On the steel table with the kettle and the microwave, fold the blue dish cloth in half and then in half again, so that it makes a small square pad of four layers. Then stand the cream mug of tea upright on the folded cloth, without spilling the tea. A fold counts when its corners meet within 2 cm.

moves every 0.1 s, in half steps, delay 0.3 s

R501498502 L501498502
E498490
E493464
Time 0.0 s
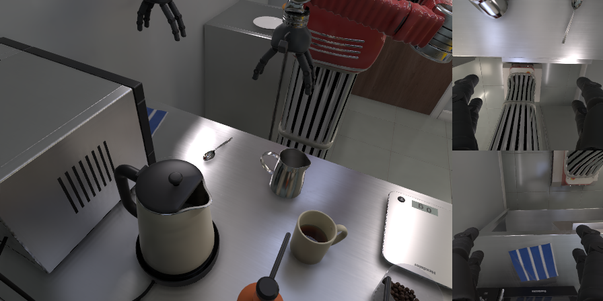C543 R454595495500600500589500454126t518426647i518574647m482574647r482426647e477531573 L546598426500600500411500546126t518574647i518426647m482426647r482574647e624557410

E487432
E482407
E480401
E483417
hold
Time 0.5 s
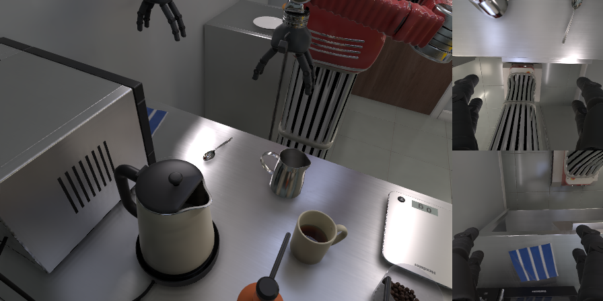C543 R454595495500600500589500454126t518426647i518574647m482574647r482426647e477531573 L546598426500600500411500546126t518574647i518426647m482426647r482574647e624557410

hold
hold
hold
hold
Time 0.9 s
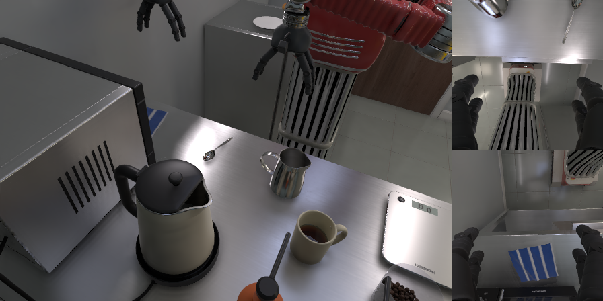C543 R454595495500600500589500454126t518426647i518574647m482574647r482426647e477531573 L546598426500600500411500546126t518574647i518426647m482426647r482574647e624557410

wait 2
R501498502 L501498502
R501506502e503498498 L501506502e500508500
R500522500e506502495 L500522500e500520497
R500536500e508514494 L500536500e499534496
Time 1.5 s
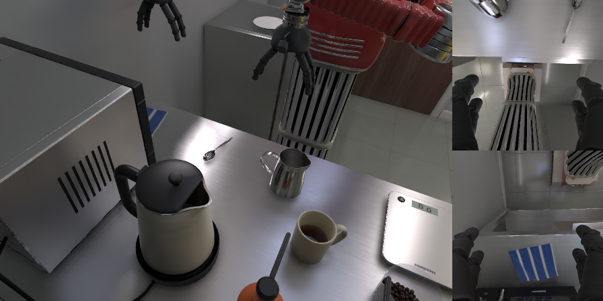C543 R454595495500600500589500454126t518426647i518574647m482574647r482426647e477531573 L546598426500600500411500546126t518574647i518426647m482426647r482574647e624557410

R500546500e506524495 L500546500e501544494
R501548502e503528495 L501548502e501546494
R501544502e503528495 L501544502e501542494
R501538502500500500500e502532496 L501540502e498540494
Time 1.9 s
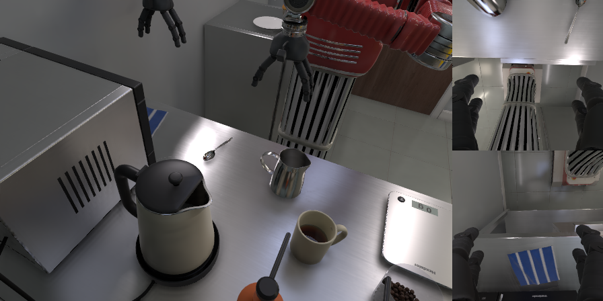C543 R454604494500600500589500454126t518426647i518574647m482574647r482426647e478534572 L546608426500600500411500546126t518574647i518426647m482426647r482574647e624564409

R501538502e502532496 L501538502e498540494
R501534502e503530498 L500534503e498538494
R501538502e503532498 L501538502e498542494
R501538502e503532498 L501538502e498542494
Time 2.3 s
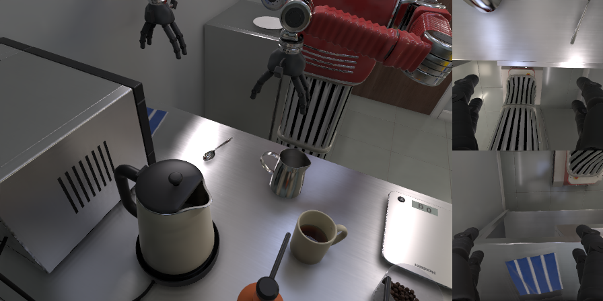C543 R454612494500600500589500454126t518426647i518574647m482574647r482426647e479540571 L546616426500600500411500546126t518574647i518426647m482426647r482574647e624572408

R498536501e503530498 L500536500e498540494
R500534503e505530496 L501534502e498538494
R501534502e505530496 L501534502e497540493
R501528502e507526497 L501528502e497536493
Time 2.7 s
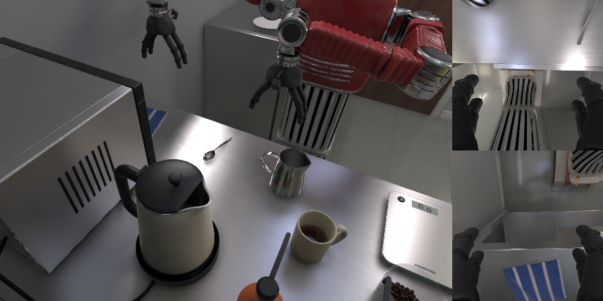C543 R453622494500600500589500454126t518426647i518574647m482574647r482426647e479547571 L546626426500600500411500546126t518574647i518426647m482426647r482574647e624581406

R501518502e509516498 L500516503e496526495
Re507504499
hold
hold
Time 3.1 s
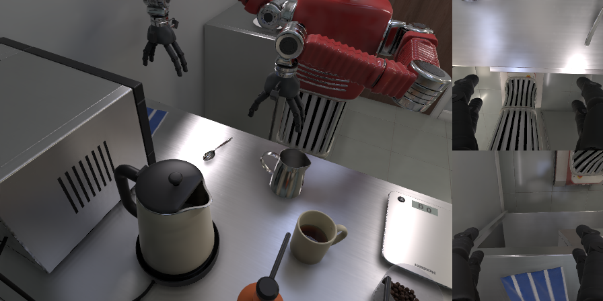C543 R454627494500600500589500454126t518426647i518574647m482574647r482426647e481552570 L546631426500600500411500546126t518574647i518426647m482426647r482574647e623588405

hold
hold
R494500479500496500500t500502500i500498500m500498500r500502500
R482502455500494500500t500506500i500494500m500494500r500506500
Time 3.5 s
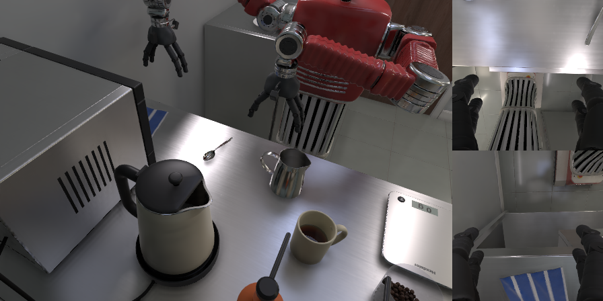C543 R454627495500600500589500454126t518426647i518574647m482574647r482426647e481552570 L546631426500600500411500546126t518574647i518426647m482426647r482574647e623589405

R472506430500492500500t500509500i500491500m500491500r500509500
R467508417500490500500t500510500i500490500m500490500r500510500
R466508409498488501500t500509500i500490500m500490500r500510500
R465508408498486501500t500507500i500490500m500490500r500510500
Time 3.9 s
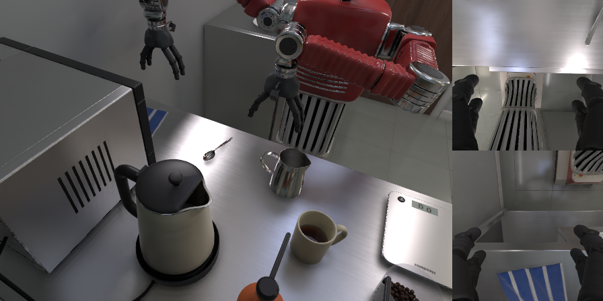C543 R450628486500600500591500457118t518433647i518567647m482567647r482433647e478551561 L546631426500600500411500546126t518574647i518426647m482426647r482574647e623589405

R465506408498486501500t500505500i500490500m500490500r500510500
R466506409497488500500t500505500i500489500m500489500r500511500
R466506409497488500500t500506500i500489500m500489500r500511500
R468508415498488501500t500508500i500489500m500489500r500511500
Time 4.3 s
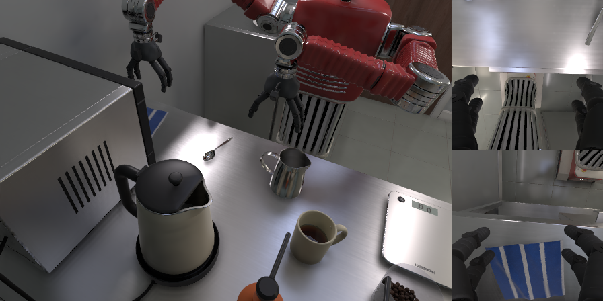C543 R443631467500600501594500466095t518443647i518554647m482554647r482446647e476551538 L546631426500600500411500546126t518574647i518426647m482426647r482574647e623589405

R476504435497490502500t500508500i500489500m500489500r500511500
R482500455497494502500t500508500i500489500m500489500r500511500
R491498479t500508500i500495500m500495500r500505500 L502496503
R498498494t500509500i500495500m500495500r500505500
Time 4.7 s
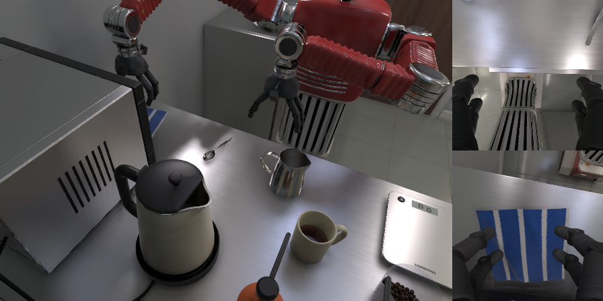C543 R436633449501600501597500474073t518452647i518541647m482541647r482459647e476556518 L546631426500600500411500546126t518574647i518426647m482426647r482574647e623589405

Rt500509500
Rt500505500
Rt500505500
Rt500506499i500490498m500490498r500510498
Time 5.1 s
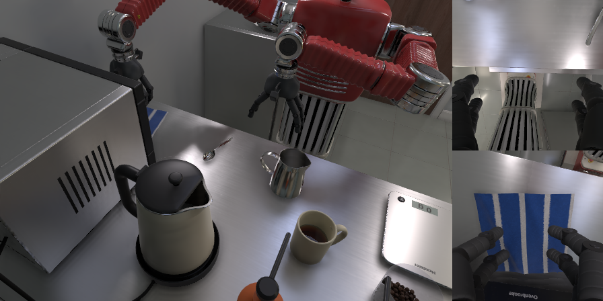C543 R435633446500600500597500475054t518463647i518534647m482534647r482466647e477557515 L546631426500600500411500546126t518574647i518426647m482426647r482574647e623589405

R500494503t500502500i500499500m500499500r500501500
R500492503i500501500m500501500r500499500
Rt500499500
Ri500502500m500502500r500498500
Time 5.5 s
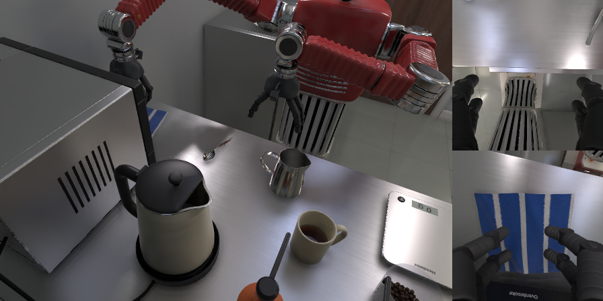C543 R435633446500600500597500475043t518469647i518528646m482528646r482472646e477557515 L546631426500600500411500546126t518574647i518426647m482426647r482574647e623589405

hold
hold
R498514494
R494532487500498500500
R492544481
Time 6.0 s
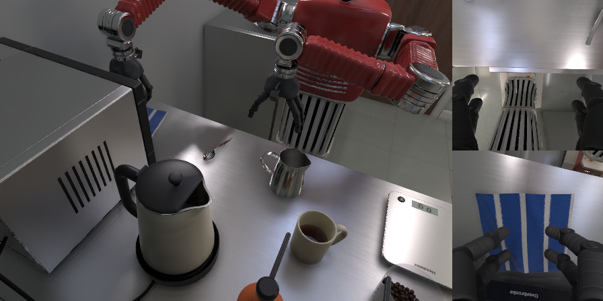C543 R435632446500600500597500475047t518468647i518532647m482532647r482468647e477557515 L546631426500600500411500546126t518574647i518426647m482426647r482574647e623589405

R493546478
R493540482
R496532488
R498522494
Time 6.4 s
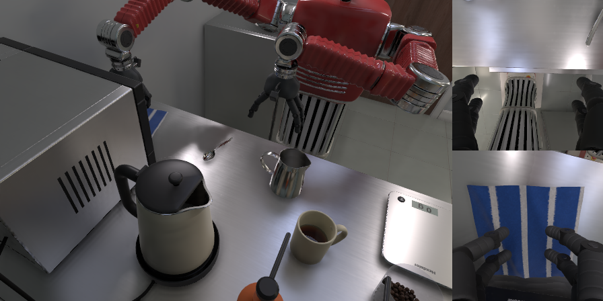C543 R433641442500600500597500476047t518468647i518532647m482532647r482468647e477562509 L546631426500600500411500546126t518574647i518426647m482426647r482574647e623589405

R499518498
R500516500
R500520503
R500520503
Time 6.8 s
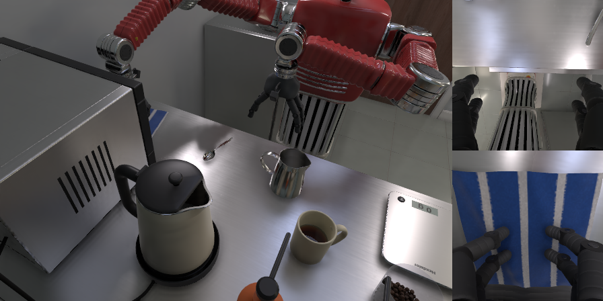C543 R432646440500600500597500476047t518468647i518532646m482532646r482468646e476566506 L546631426500600500411500546126t518574647i518426647m482426647r482574647e623589405

hold
Ri500501501
hold
Ri500502501m500502501
R500518503
R500516503r500500501
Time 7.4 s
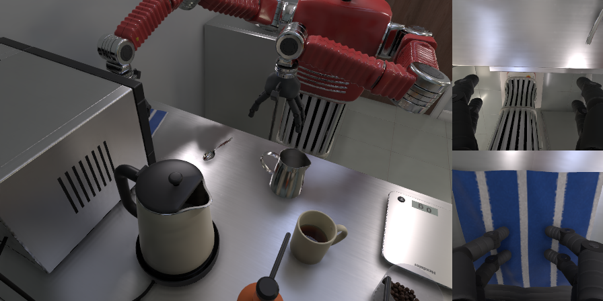C543 R432646440500600499597500476047t518468646i518531646m482531646r482468646e476566506 L546631426500600500411500546126t518574647i518426647m482426647r482574647e623589405

R500514503
R500512503
Ri500502502m500502501
R500512503
hold
R500512503i500503501m500502501
R500512503502498499500 Lt500498500i500502500m500502500r500498500
R507512502502492499500 Lt500495500i500505500m500505500r500495500
R515512503503484500500i500503501 Lt500492500i500508500m500508500r500492500
R527512504501474502500 Lt500490500i500510500m500510500r500490500
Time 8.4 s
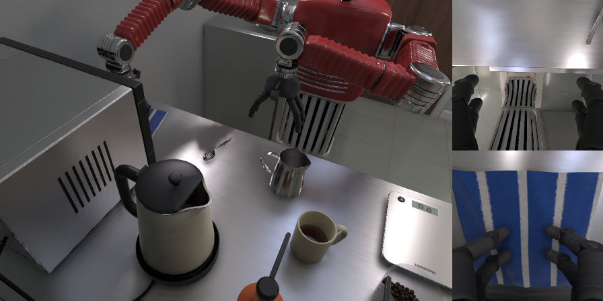C543 R432646440500600499597500476047t518468647i518532647m482532647r482468647e476566506 L546631426500600500411500546126t518573647i518427647m482427647r482573647e623589405

R534512504502466499500e495496519 Lt500490500i500510500m500510500r500490500
R538512503502462499500 Lt500493500i500510500m500510500r500490500
R537512501502462499500 Lt500495500i500510500m500510500r500490500
R537512498503460500500 Lt500495500i500511500m500511500r500489500
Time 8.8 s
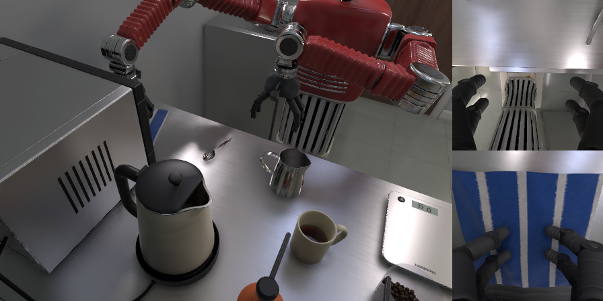C543 R437646440500600499600500493047t518468647i518531647m482532647r482467647e476564508 L546631426500600500411500546106t518561647i518439647m482439647r482561647e623589405

R536512497503460500500i500504501 L497498500t500494500i500511500m500511500r500489500
R536512494502460499500m500503500 L488498502498506504500t500493500i500511500m500511500r500489500
R533512494502460499500 L478496502496514508500t500492500i500511500m500511500r500489500
R533512494500460500500 L467494501493522511500t500492500i500511500m500511500r500489500
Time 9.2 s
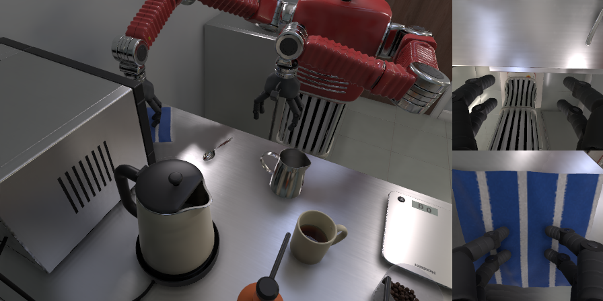C543 R444646439500600500598500521047t518468647i518531647m482531647r482467647e476562510 L546631426500600500411500546086t518554647i518452647m482452647r482548647e623589405

R534512491500462500500 L459492500493528513500t500491500i500505500m500505500r500495500
R532512489502462499500r500501500 L453494502492532516500t500491500i500505500m500505500r500495500
R532512489503460500500 L452494500491534517500t500491500i500505500m500505500r500495500
R532512489500460500500i500504501 L452494500491532517500t500495500i500504500m500504500r500496500
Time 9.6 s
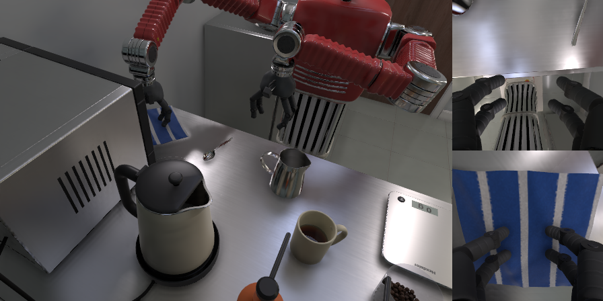C543 R451646436500600499586500551047t518468647i518531646m482533647r482468647e476561510 L538630426491600497421495561062t518542647i518464647m482463647r482536647e621588406

R534512488500460500500i500504501m500501501 L452492500491532517500t500495500
R532512489502460499500r500500501e498512494 L450492502492532516500t500493499i500511498m500511498r500489498
R532512489502460499500 L452494500491534517500t500499500i500501500m500501500r500499500
R532512489500460500500 L452494500491534517500t500499500i500498500m500498500r500502500
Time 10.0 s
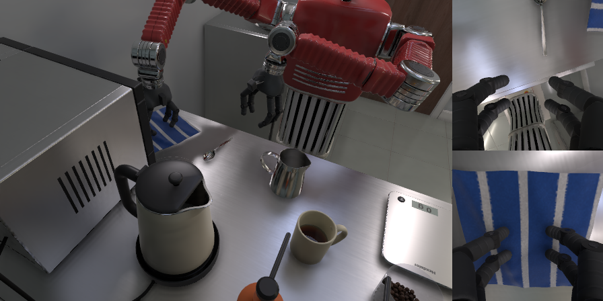C543 R457646433500600500571500570048t518468647i518532646m482533646r482469646e477561508 L529629426479598494436491577051t518535647i518467647m482467647r482533647e618589408

R532512489500462500500r500499501 L452494500491532517500t500501500
R534512488500460500500 L449496500491532517500
R532512489500462500500i500501501 L449496500492532516500
R530512489500464500500i500500501m500501501r500498501 L448496498492532516500
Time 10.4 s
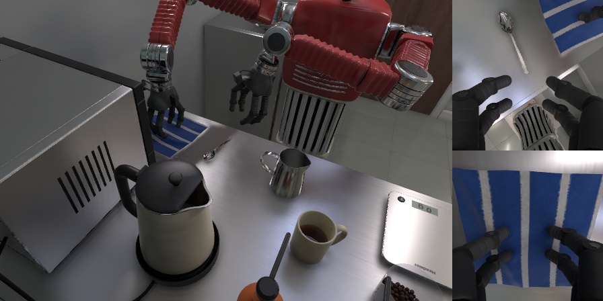C543 R464646430500600500545500589050t518468647i518534647m482532647r482469647e478562507 L516628427465593495461490592047t518532647i518469647m482469647r482531647e615590409

R527512492500468500500i500499501 L450498499492528516500
R521512494500476500500 L453500499494526515500
R513508497500484500500i500498500 L458500498496524514500
R507494499i500498500 L460500498494522512500
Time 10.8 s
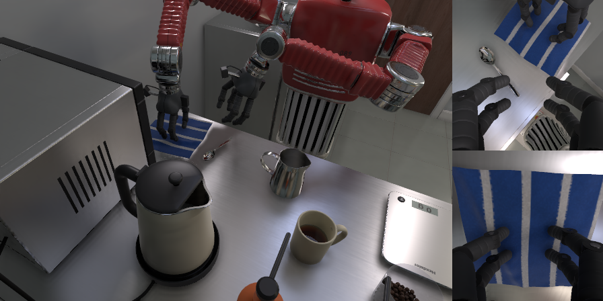C543 R470646427500600500522500598050t518468647i518535647m482533647r482469647e479562505 L505628426454589499484492598047t518532647i518468647m482468647r482532647e611592411

R502474503i500498500r500498500 L460500498494520512500
R494454505m500499499 L462500500495518509500
R486444508r500500499 L462500500495518509500
R470450511 L462502500496518511500
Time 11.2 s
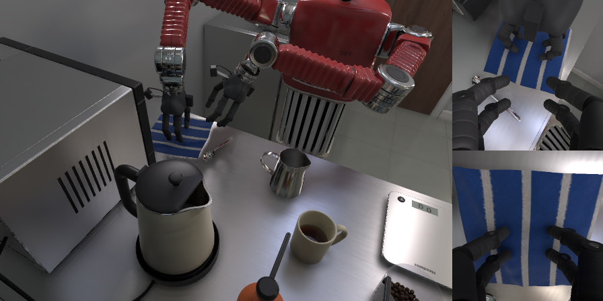C543 R471643427500600500517500598049t518468647i518533647m482533648r482467647e479561505 L496628426447585504500495600047t518532647i518468647m482468647r482532647e608595413

R457456514r500501500 L463504499496516511500
R460466514e491504515 L469502499496514508500
R472478512 L474500500495512507500
R485488507 L486500501
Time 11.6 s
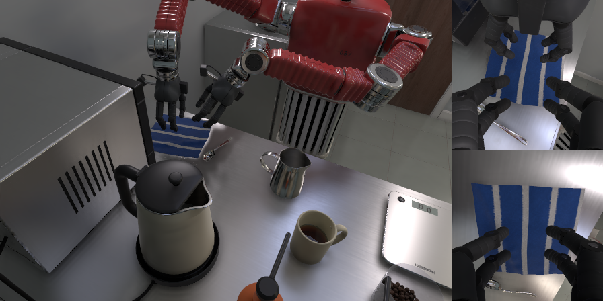C543 R465634429500600500517500598048t518468647i518533647m482532646r482467646e479558508 L489629426443581509512498599047t518532647i518468647m482468647r482532647e603597417

R495494504
hold
hold
hold
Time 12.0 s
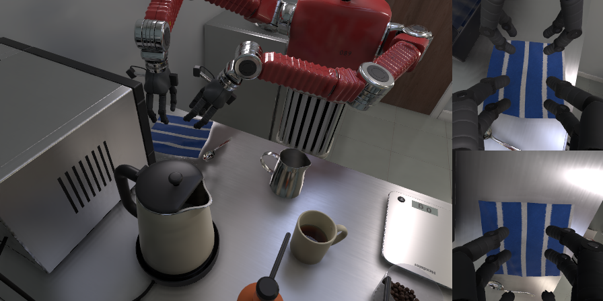C543 R461632430500600500518500598048t518468647i518533647m482532646r482468647e478558509 L485629425441580510517500598047t518532647i518468647m482468647r482532647e601597420

hold
R503498500 L501496502
R503498500 L501494504
hold
L501496502
hold
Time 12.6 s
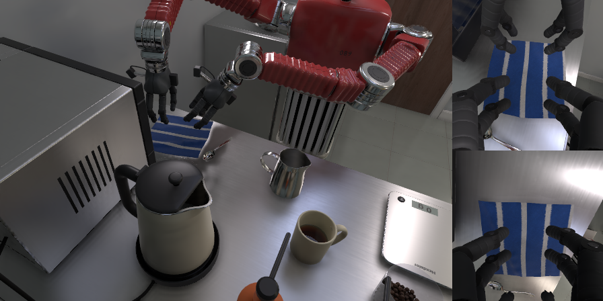C543 R461632430500600500517500598048t518468647i518533647m482532646r482468647e478558509 L485629426441580510517500599047t518532647i518468647m482468647r482532647e601597419

hold
R498522497500502500500 L500514497500502500500
R495546494500504500500 L497534493501504502500
R493560491500506500500 L494550489501506502500
R494556489 L494550487500506500500
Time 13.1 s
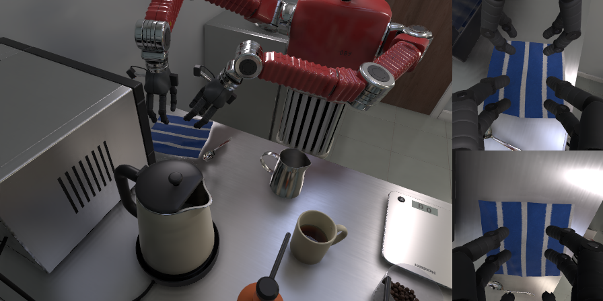C543 R461633430500600500518500598048t518468647i518533647m482532646r482468647e478559509 L485630425441580510518500598047t518532647i518468647m482468647r482532647e601598419

R498542494500504500500 L498542491500506500500
R499528498 L499534496
R498522501 L499524498
R500522503 L500520500
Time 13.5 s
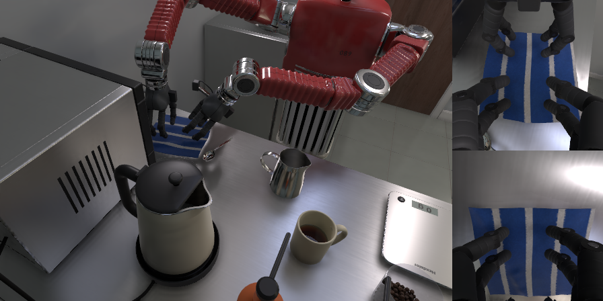C543 R459645428500600501521499598048t518468647i518532647m482532646r482468647e478564505 L484641423441580513522500598047t518532647i518468647m482468647r482532647e600604421

R500524503i500499500 L500518500
L499518498
L499520498
Rm500500501r500499501
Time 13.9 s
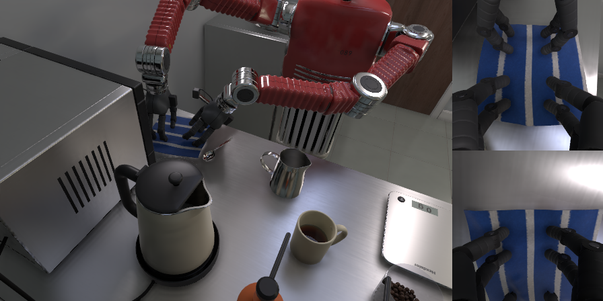C543 R459647428500600500522500598048t518468646i518533646m482532646r482468646e478565504 L484644423440579514522500597047t518532647i518468647m482468646r482532646e600606421

Ri500499501 Lr500501501
Lm500501501
Rt500501500m500499501r500501501 Lt500498500i500502500r500500501
Rt500505501i500496501m500496501r500504501 Lt500495500i500505500m500504501r500496501
Rt500505500
Rt500505500i500495500m500496500r500504500 Lt500495500i500505500
Rt500505500i500495500m500495500r500505500 Lt500495500i500505500m500505500r500496500
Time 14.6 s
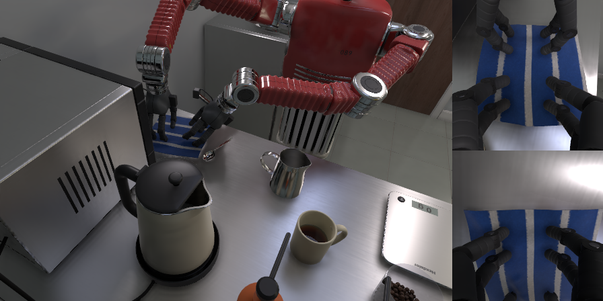C543 R459646428500600500522500598046t518469647i518532646m482531646r482469646e478565504 L484644423440579513522500598043t518530647i518470647m482467646r482531646e600606421

Rt500505500 Lt500495500i500505500
Rt500505500i500496501m500496501r500504501 Lt500495500i500505500
Rt500504501i500496501m500496501r500504501 Lt500495500i500505500
Rt500504501m500496501r500504501 Lt500495500i500505500
